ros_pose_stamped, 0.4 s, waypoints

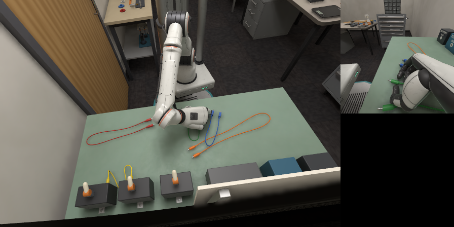R 461 -72 3, -52 21 -83, 37 93 0, 12, tips 24 43 154, 25 90 156, 9 61 105, -14 57 94, -31 55 85. Base. Camera 927 -282 748, -56 8 -82, 27 96 -9
pose: {position: {x: 0.4613, y: -0.0718, z: 0.0025}, orientation: {x: -0.182, y: -0.938, z: -0.056, w: 0.289}}
gripper: {position: 0.0119}
thumb: {thumb_x: 0.0240, thumb_y: 0.0428, thumb_z: 0.1543}
index: {index_x: 0.0246, index_y: 0.0904, index_z: 0.1561}
middle: {middle_x: 0.0085, middle_y: 0.0614, middle_z: 0.1050}
ring: {ring_x: -0.0140, ring_y: 0.0569, ring_z: 0.0935}
little: {little_x: -0.0305, little_y: 0.0554, little_z: 0.0848}
base: {forward: 0.0000, left: 0.0000, turn_left: 0.000}

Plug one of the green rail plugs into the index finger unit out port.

pose: {position: {x: 0.4613, y: -0.0718, z: 0.0005}, orientation: {x: -0.182, y: -0.938, z: -0.056, w: 0.289}}
gripper: {position: 0.0025}
thumb: {thumb_x: 0.0240, thumb_y: 0.0498, thumb_z: 0.1543}
index: {index_x: 0.0246, index_y: 0.0850, index_z: 0.1562}
middle: {middle_x: 0.0092, middle_y: 0.0614, middle_z: 0.1051}
ring: {ring_x: -0.0140, ring_y: 0.0571, ring_z: 0.0939}
little: {little_x: -0.0297, little_y: 0.0553, little_z: 0.0841}
